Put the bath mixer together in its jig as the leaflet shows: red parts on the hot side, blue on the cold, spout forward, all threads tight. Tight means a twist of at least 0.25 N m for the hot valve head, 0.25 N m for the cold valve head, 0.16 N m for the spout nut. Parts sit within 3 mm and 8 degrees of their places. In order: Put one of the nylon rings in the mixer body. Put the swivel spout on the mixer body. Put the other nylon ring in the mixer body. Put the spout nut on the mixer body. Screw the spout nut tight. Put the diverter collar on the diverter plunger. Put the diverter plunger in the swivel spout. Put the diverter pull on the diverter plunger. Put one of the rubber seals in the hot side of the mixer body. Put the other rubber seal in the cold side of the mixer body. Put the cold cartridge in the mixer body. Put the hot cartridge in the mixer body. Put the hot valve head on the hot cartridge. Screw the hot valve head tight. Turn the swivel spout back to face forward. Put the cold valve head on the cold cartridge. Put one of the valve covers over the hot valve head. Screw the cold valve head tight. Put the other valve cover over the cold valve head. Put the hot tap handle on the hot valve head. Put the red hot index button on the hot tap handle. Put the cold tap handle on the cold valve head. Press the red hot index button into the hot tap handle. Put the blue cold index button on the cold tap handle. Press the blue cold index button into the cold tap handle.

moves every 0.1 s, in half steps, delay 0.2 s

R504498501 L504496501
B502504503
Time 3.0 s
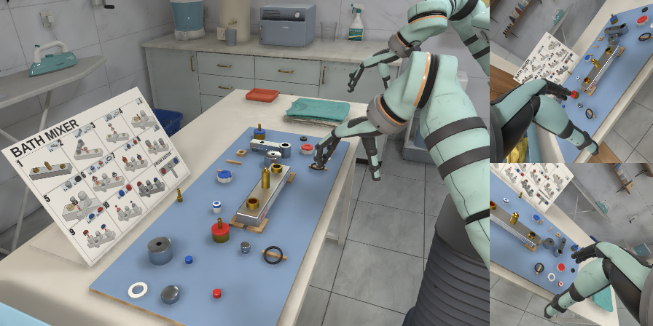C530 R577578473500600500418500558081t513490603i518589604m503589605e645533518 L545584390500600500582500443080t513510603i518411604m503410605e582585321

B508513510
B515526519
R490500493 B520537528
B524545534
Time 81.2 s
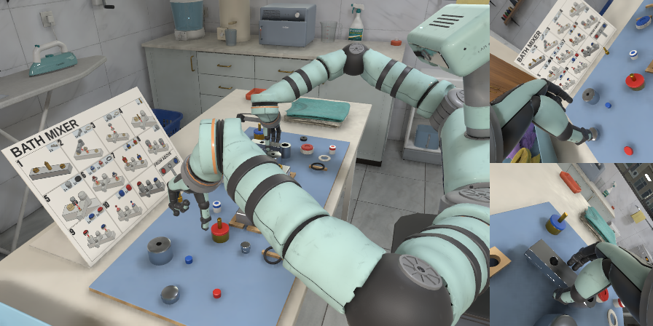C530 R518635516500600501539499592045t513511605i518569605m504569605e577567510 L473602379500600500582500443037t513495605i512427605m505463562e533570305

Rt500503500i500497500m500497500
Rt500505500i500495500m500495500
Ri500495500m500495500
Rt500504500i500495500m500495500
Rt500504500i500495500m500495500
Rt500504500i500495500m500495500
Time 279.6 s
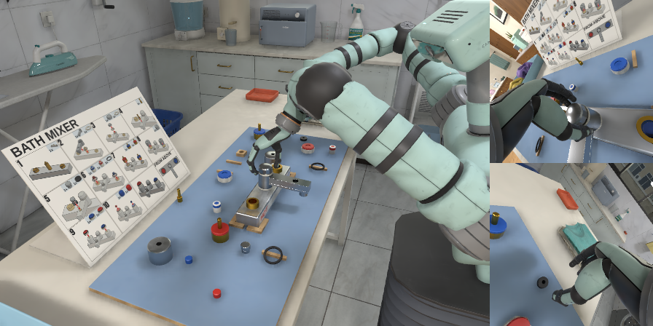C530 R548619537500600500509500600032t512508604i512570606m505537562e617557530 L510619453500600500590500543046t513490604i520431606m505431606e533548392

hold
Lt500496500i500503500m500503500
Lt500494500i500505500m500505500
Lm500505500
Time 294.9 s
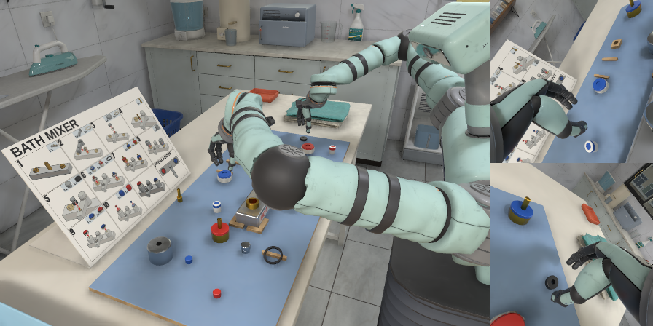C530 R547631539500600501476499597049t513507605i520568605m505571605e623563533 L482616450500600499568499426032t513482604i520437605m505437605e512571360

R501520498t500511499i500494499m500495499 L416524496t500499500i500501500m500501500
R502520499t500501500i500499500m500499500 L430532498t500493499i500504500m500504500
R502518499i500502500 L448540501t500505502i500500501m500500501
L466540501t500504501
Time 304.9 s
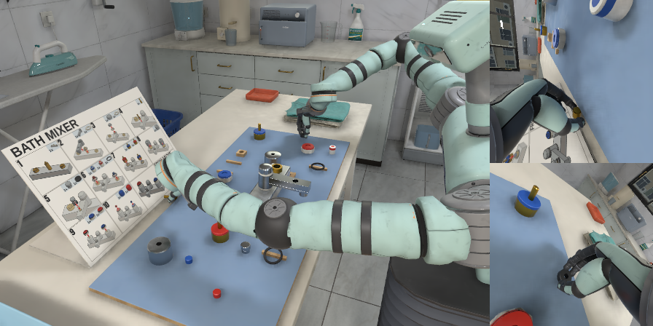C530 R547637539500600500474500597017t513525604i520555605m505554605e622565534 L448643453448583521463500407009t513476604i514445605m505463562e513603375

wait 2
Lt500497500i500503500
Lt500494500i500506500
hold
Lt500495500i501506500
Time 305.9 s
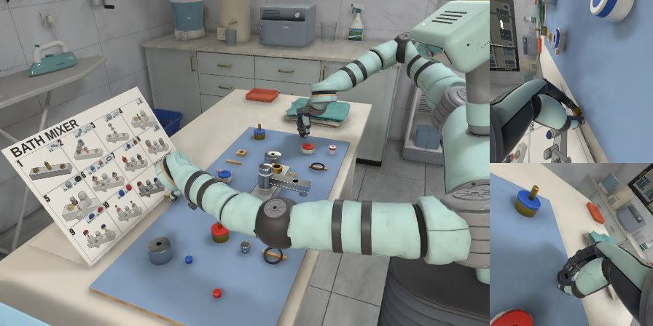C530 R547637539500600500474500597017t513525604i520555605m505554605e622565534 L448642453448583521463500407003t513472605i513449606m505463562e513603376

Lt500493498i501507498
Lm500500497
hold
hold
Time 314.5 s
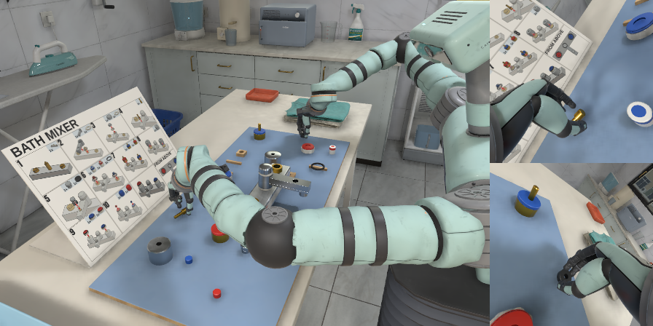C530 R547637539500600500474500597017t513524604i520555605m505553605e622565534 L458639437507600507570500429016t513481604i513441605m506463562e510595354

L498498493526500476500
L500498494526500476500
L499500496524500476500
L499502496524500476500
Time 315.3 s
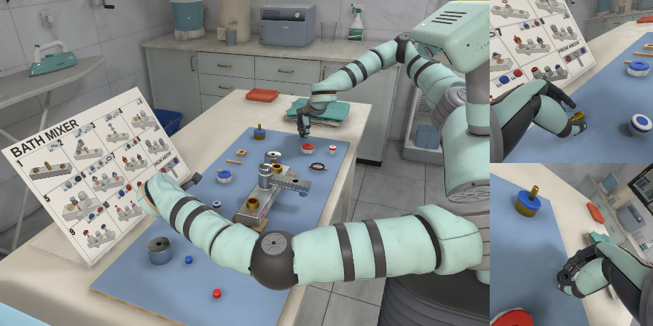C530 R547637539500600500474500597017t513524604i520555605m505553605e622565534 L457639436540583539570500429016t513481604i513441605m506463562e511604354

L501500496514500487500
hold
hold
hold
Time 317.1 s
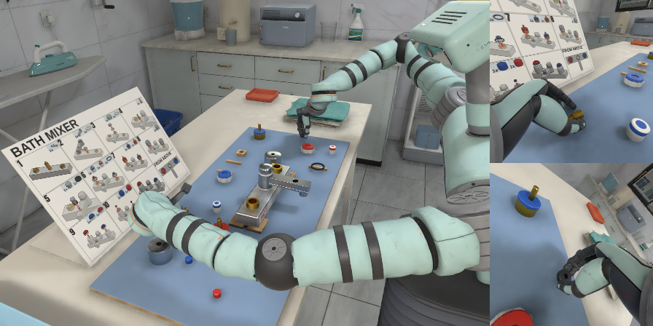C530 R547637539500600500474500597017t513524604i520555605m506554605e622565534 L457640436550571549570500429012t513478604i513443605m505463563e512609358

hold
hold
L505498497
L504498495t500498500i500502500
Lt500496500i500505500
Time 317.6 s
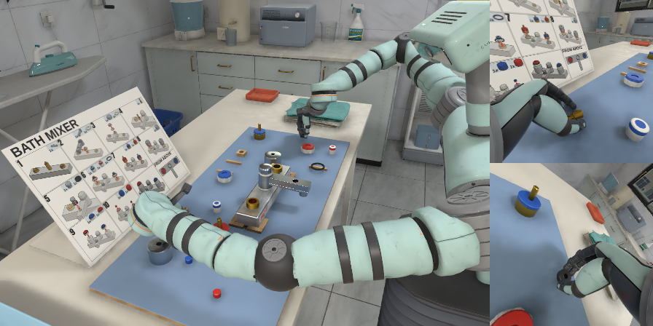C530 R547637539500600500474500597017t513524604i520555605m506554605e622565534 L457641436550571549570500429012t513478604i513443605m505463563e512609358

Lt500496500
Lt500496500i500505500
Lt500497500i500505500
Lt500497500i501505500
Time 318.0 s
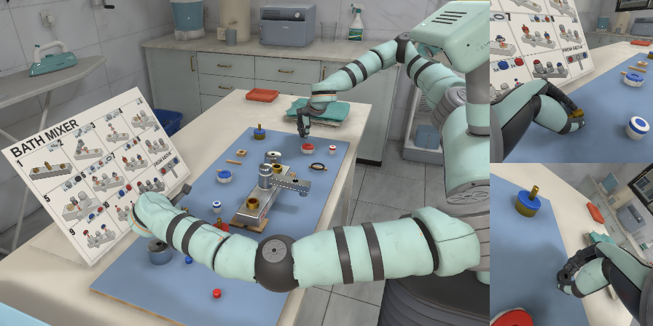C530 R547637539500600500474500597017t513524604i520555605m506554605e622565534 L457641435550571549570500429006t513475604i513447605m505463563e512609358

Lt499500500i500502499
Lt500496499i501505498m500500498
Lt501495498m500500497
Lt501494499i501505499
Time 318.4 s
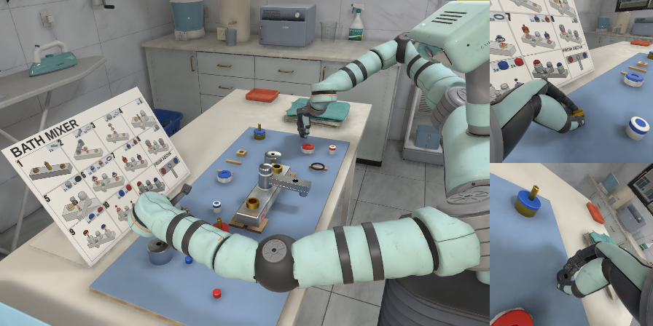C530 R547637539500600500474500597017t513524604i520555605m506554605e622565534 L457641435550571549570500429004t513474605i513450606m505463563e512609358

Lm500500497
Lt500495499
Lm500500497
hold
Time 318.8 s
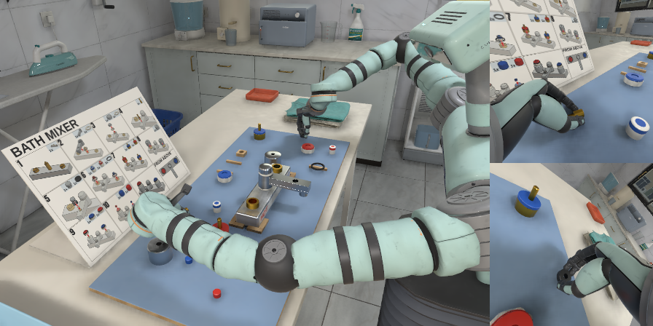C530 R547637539500600500474500597017t513524604i520555605m506554605e622565534 L457641435550571549570500429003t513473605i513450606m505463559e512609358

hold
L504492499
L504486499
L505482497
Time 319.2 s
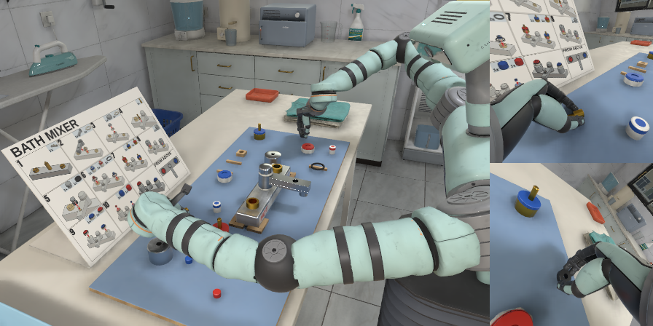C530 R547637539500600500474500597017t513524604i520555605m506554605e622565534 L457640436550571549570500429003t513473604i513450606m505463557e512609358

L505482497
hold
hold
hold
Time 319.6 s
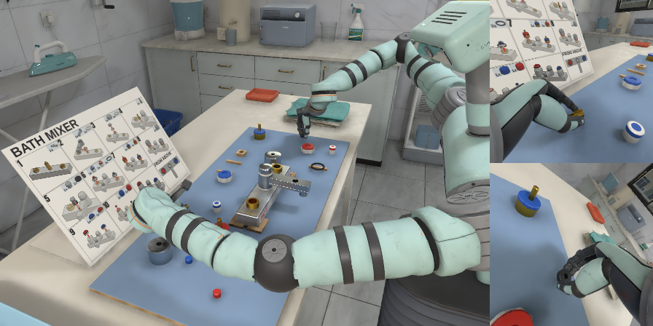C530 R547637539500600500474500597017t513524604i520555605m506554605e622565534 L457638435550571549570500429003t513473604i513450606m505463557e512608357

L509472498494500507500
Rt501511497m499495498 L515448500488502513500
L517442499485504516500e492456485
L519444499485504516500
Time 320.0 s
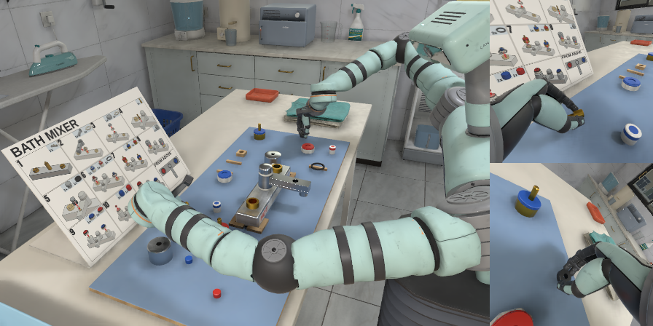C530 R547637539500600500474500597017t513524604i520555605m506554605e622565534 L458634436547575547570500429003t513473604i513450606m505463557e511607355

L521446500485502516500
L527446500485504516500
L537454501481506522500
L545460503480506525500
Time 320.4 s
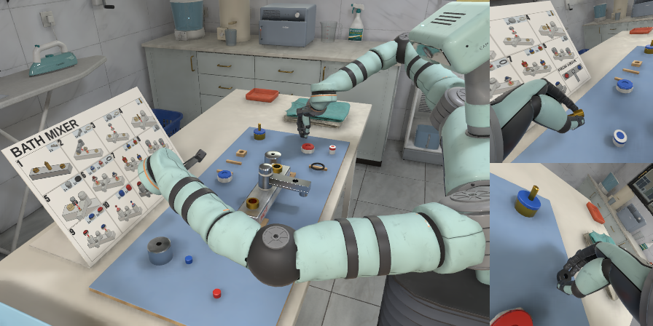C530 R547637539500600500474500597017t513524604i520555605m505554605e622565534 L462622436537586535568500427003t513473604i513450606m505463557e510595349

L551466503479506527500
L556470502479506527500
L557472504480508525500
L557474506478508525500t501495498m500500499
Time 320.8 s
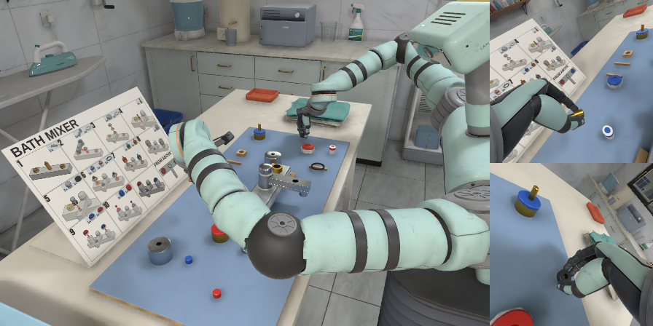C530 R547637539500600500474500597017t513524604i520555605m505554605e622565534 L471616436521595521565502424003t513473604i514450606m505463557e511588345

L557474506478508525500
L558474507478508525500
L560478507476508524500
L560482509478508525500
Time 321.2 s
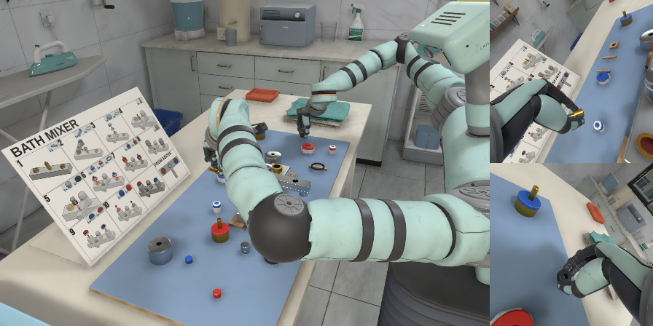C530 R547637539500600500474500597017t513524604i520555605m505554605e622565534 L483611437502600504560502420003t513473604i514450606m505463556e511580345

L560488509482508526500
L558496507484506527500
L560502507486506527500
L562506510486508525500
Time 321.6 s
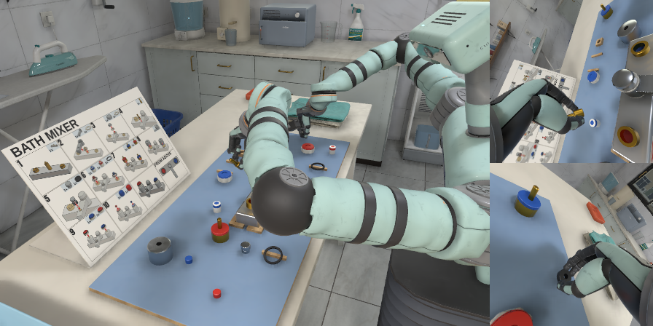C530 R547637539500600500474500597017t513524604i520555605m505554605e622565534 L495608439481598489555502417003t513473604i514450606m505463556e512572349

L560506509484508525500
L558506509484508525500
L558506509486508525500
L558506509486506525500
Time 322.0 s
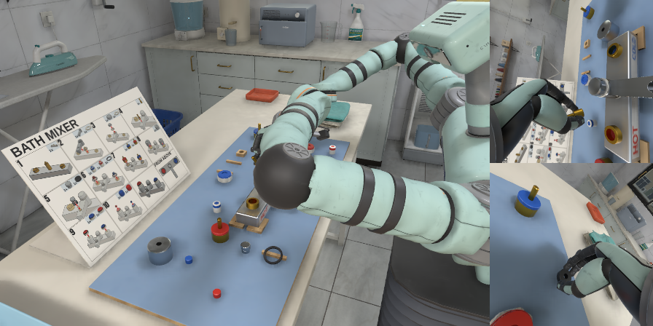C530 R547637539500600500474500597017t513524604i520555605m505554605e622565534 L509610441459589480549503413003t513473604i514450606m505463556e514566359

L558508507484506525500
L557508506482506526500
L553508505484506527500
L547510503485506523500
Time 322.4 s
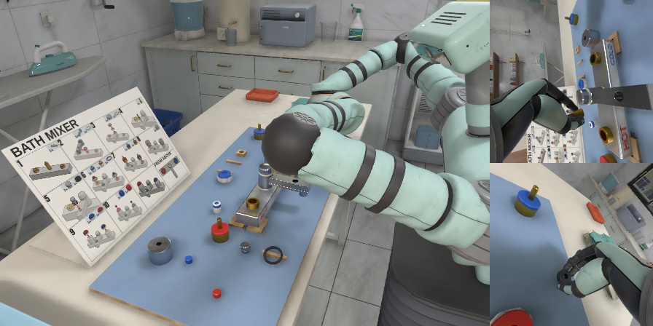C530 R547637539500600500474500597017t513524604i520555605m505554605e622565534 L519612443443578473545502411003t513473604i514450606m505463556e517561369

L535512502490504514500
L523514500496500507500
L515516500499500504500
L510516501499500504500
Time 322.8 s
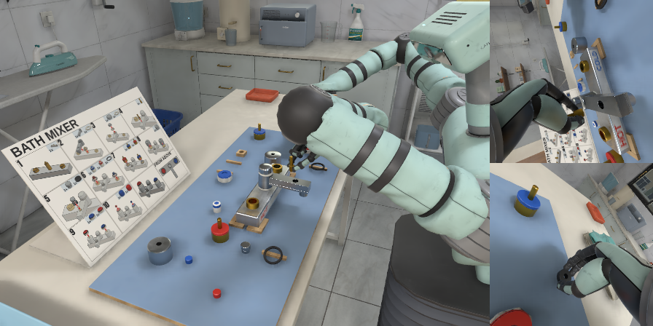C530 R547637539500600500474500597017t513524604i520555605m505554605e622565534 L528616444431565469542500409003t513473604i514450606m505463556e524555384

L510518501
L508516500497500503500
L504508499
L503500497
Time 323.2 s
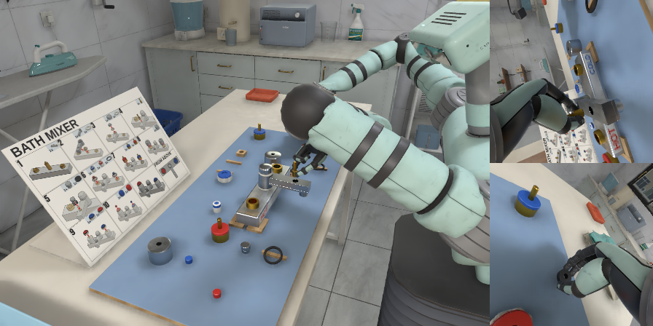C530 R547637539500600500474500597017t513524604i520555605m505554605e622565534 L530620445430564468542500409003t513473604i514450606m505463556e525556388

hold
Rt500511497
hold
hold
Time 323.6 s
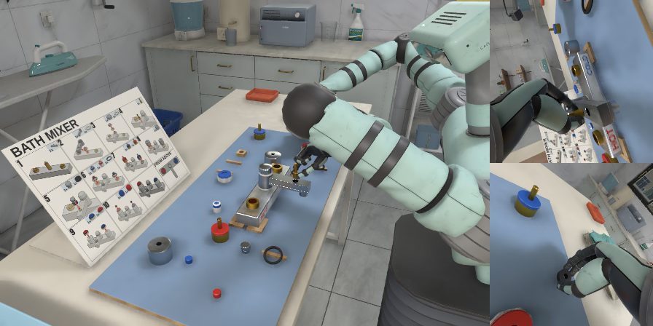C530 R547637539500600500474500597017t513524604i520555605m505554605e622565534 L530620445429563467542500409003t513473604i514450606m505463556e526556389

L501498498
L499498498
hold
hold
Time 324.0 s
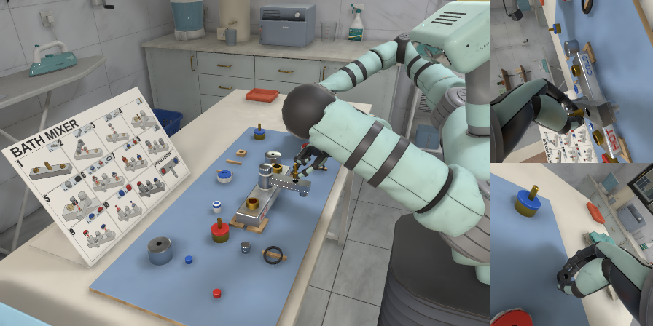C530 R547637539500600500474500597017t513524604i520555605m505554605e622565534 L530620445429563467542500409003t513473604i514450606m505463556e526557389

hold
L502500494503500503500
L502504492507500506500
L504506493506500508500
L504504495506500508500
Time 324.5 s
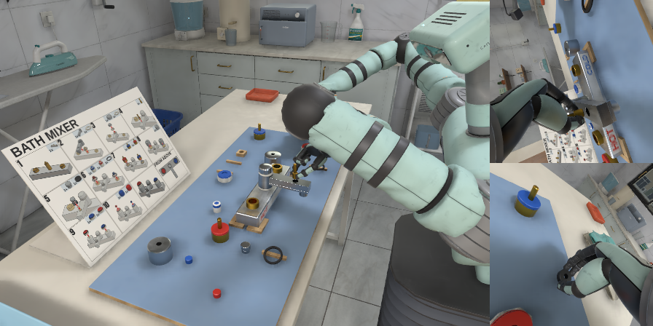C530 R547637539500600500474500597017t513524604i520555605m505554605e622565534 L530621445428562468542502409003t513473604i514450606m505463556e526557389

hold
hold
hold
L501498496t501496499i500506498
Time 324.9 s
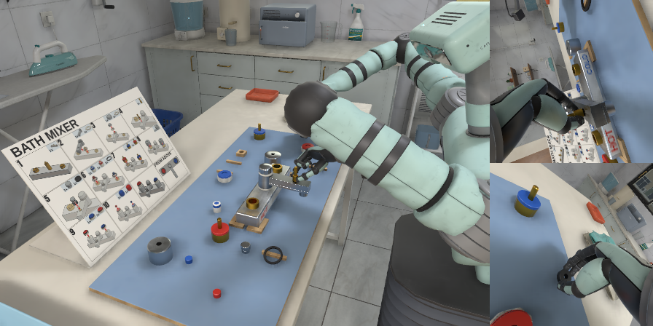C530 R547637539500600500474500597017t513524604i520555605m505554605e622565534 L530622444426560470541506409003t513473604i514450606m505463556e527556391

L503500497
L502500499
L501500498
L501502496
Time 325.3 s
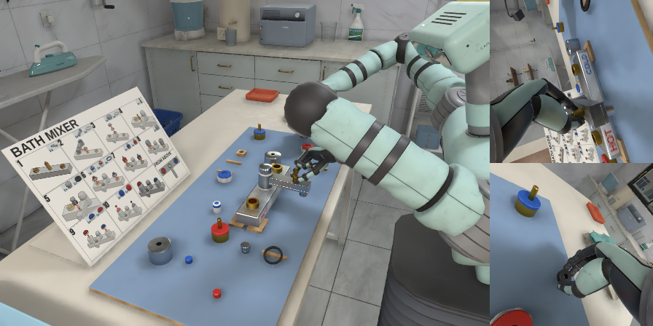C530 R547637539500600500474500597017t513524604i520555605m505554605e622565534 L530623444426560470541506409003t514473604i513451605m505463556e527556391

hold
hold
L502498499t501497500i501504499
Lt500499500i500502500
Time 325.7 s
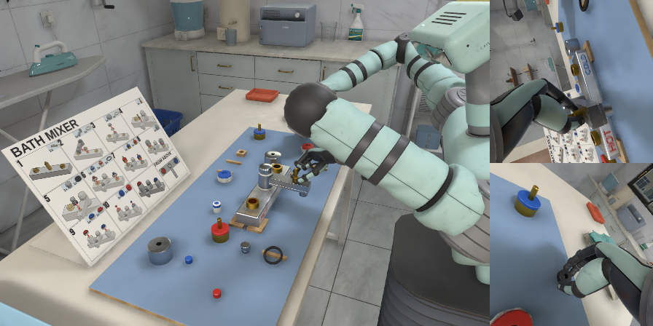C530 R547637539500600500474500597017t513524604i520555605m505554605e622565534 L530623444426560470541506409003t513473604i513451605m505463556e527557391

Lt500499500i499500500
Lt501500500i500499500
Lt501502500
Lt501503500i500498500
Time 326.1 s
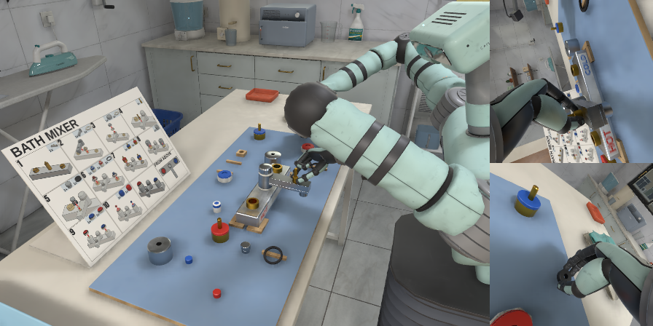C530 R547637539500600500474500597017t513524604i520555605m505554605e622565534 L530623444426560470541506409004t513473604i513449606m505463556e527557391

Lt501504500i500498500
Lt501508500i500492499m500500502
Lt500509500m500501503
Lt500508500i499495500m500502503
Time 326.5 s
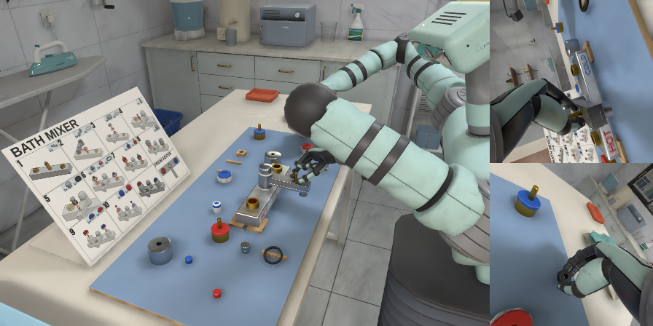C530 R547637539500600500474500597017t513524604i520555605m505554605e622565534 L530623444426560470541506409008t513476604i513447606m505463556e527557391

Lt500501500m500501503
Lm500499504
L501496496
L501494496m500499501
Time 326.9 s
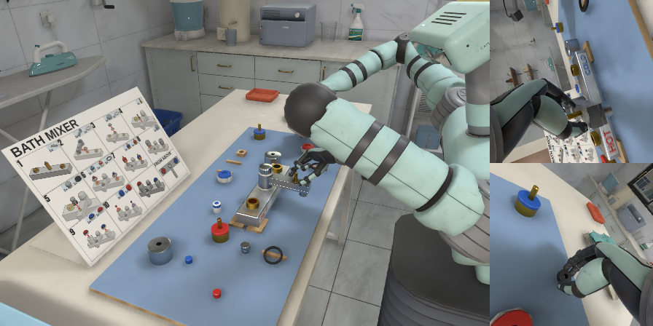C530 R547637539500600500474500597017t513524604i520555605m505554605e622565534 L530623444426560470541506409018t513483604i512441606m505465560e527557391

Lt500499500m500500501
Lt500498500
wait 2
L512484501
L522470504
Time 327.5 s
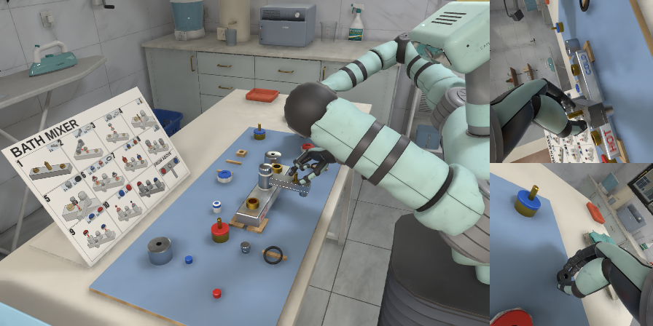C530 R547637539500600500474500597017t513524604i520555605m505554605e622565534 L530623444426560470541506409015t513481604i512441606m505464562e527557391

L522464502
L515464498501500498500
L501466490505500489500
L489464482508500479500
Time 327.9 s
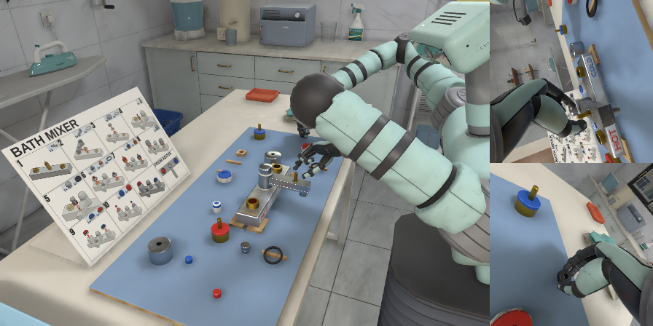C530 R547637539500600500474500597017t513524604i520555605m505554605e622565534 L533618445426560470541506409015t513480604i512441606m505464562e530552392

L478466475509500476500
L476468470510500474500
L474474467510500474500
L473480465511502476500t499503501i500498500
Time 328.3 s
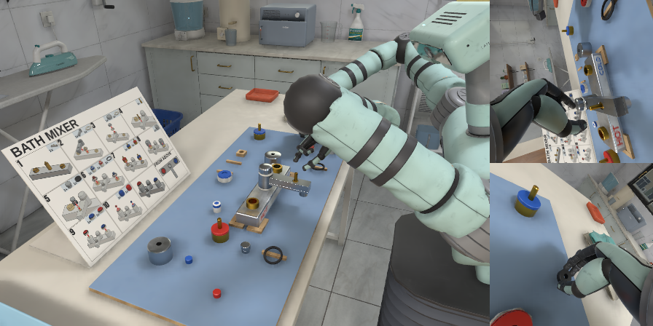C530 R547637539500600500474500597017t513524604i520555605m505554605e622565534 L531610441436573475542505409015t513480604i512441606m506464562e522552375

L468492459509502476500
L462502453509500476500t500502500
L457510448509500476500t500503500i500496500
L455516447509500476500t500501500i500499500
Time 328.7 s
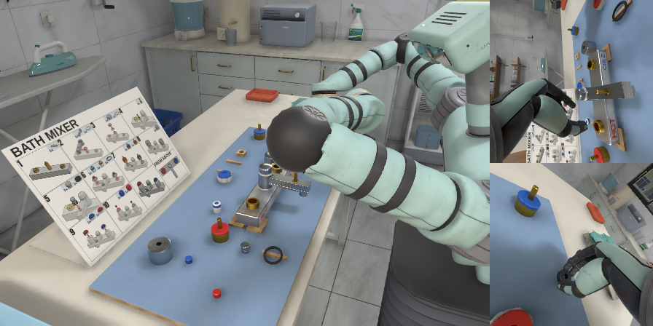C530 R547637539500600500474500597017t513524604i520555605m505554605e622565534 L526608435450584481542504409018t513482605i512440606m505464562e517557360

L455520447509500478500t500505500i500495500
L455520447509500478500t500501500i500499500
L455518447509500476500t500506500i500494500
L455518447509500476500t500501500i500499500
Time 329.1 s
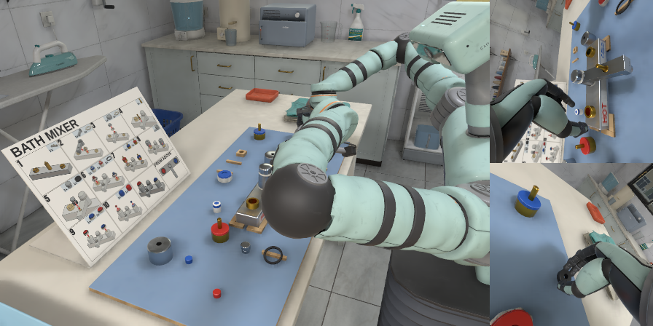C530 R547637539500600500474500597017t513524604i520555605m505554605e622565534 L516612424466593487542503409022t512485605i512437606m505464563e516567338

L455518447509500476500t500506500i500494500
L453518447509500476500t500502500i500499500
L454518445509500478500t500507500i500494500
Rt502511497 L460516451508500479500t500507500i500494500
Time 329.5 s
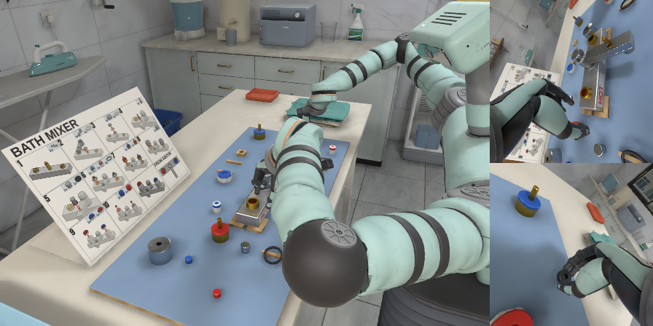C530 R547637539500600500474500597017t513524604i520555605m505554605e622565534 L505617411487599495542501409029t512490605i512431606m505464563e523575316

L476508470506500487500
hold
L502498499
hold
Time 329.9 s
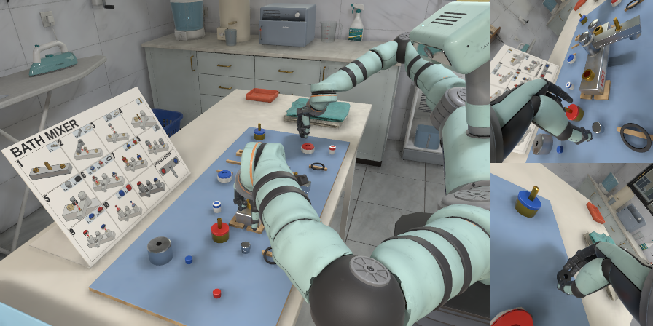C530 R547637539500600500474500597017t513524604i520555605m505554605e622565534 L498620403499600500542501409039t512496605i512425606m505464563e527576310

hold
hold
hold
L504498501
hold
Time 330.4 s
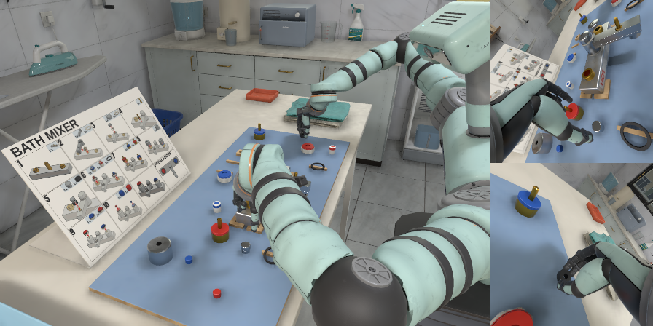C530 R547637539500600500474500597017t514524604i520555605m505554605e622565534 L498620403499600500542501409040t512497605i512425606m505464563e527576310

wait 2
Li501499500
Lt500503500i502495500m499499510
Lt500508500i505490500m498489529
Lt500511499i505491500m499463540
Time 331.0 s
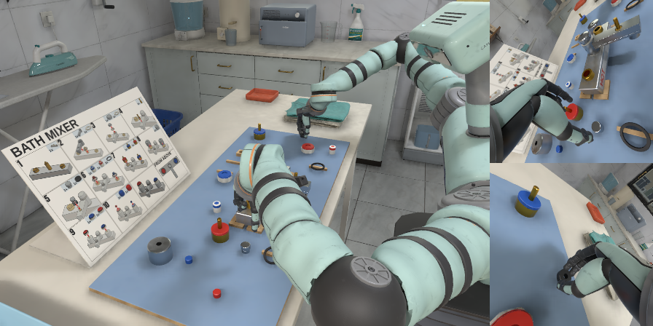C530 R547637539500600500474500597017t514524604i520555605m505554605e622565534 L498620403499600500542501409041t512497605i513424606m505464563e527576311

Lt501510498i505492498m501451530
Lm502464513
Rt500511497 Lt500503499m502478501
hold
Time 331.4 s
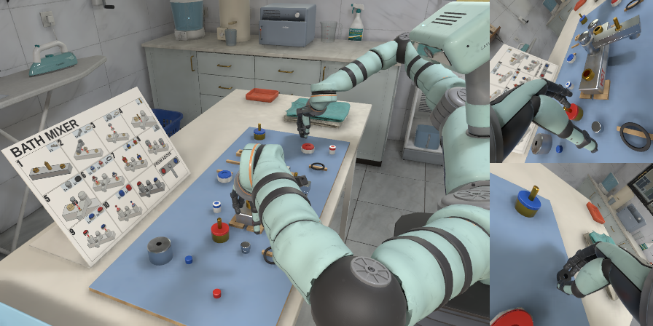C530 R547637539500600500474500597017t514524604i520555605m505554605e622565534 L498620403499600500542501409077t513509604i519413605m504425606e527576311

hold
R499464483 L501504498t500496501i500503501m500502499
R496434463 L501510496t500493501i500507501m500503500
R494434444500494500500 L502512494t500493501i500507501m500505500
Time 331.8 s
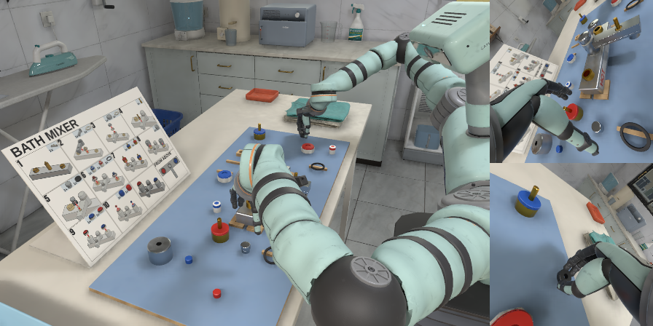C530 R547634537500600500474500597017t513524604i520555605m505554605e622564534 L498621403499600500542501409080t513510603i520412604m506412605e527577311

R489450430500488500500e477470485 L500514494t500493500i500507500m500506500
R487460423500486500500 L499514496t500494500i501506500
R488464419498486499500 L499512498t500494500i501506500m500507500
R489468417498488499500 L501512498t500494500i500506500
